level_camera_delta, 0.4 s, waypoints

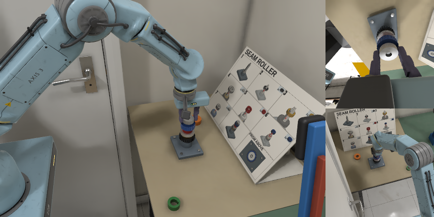R 67 533 665, 0 100 0, 98 0 20, 37. Base. Camera 668, 0 60 80, 100 0 0

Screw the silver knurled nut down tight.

R500500507500536500463 B500500500
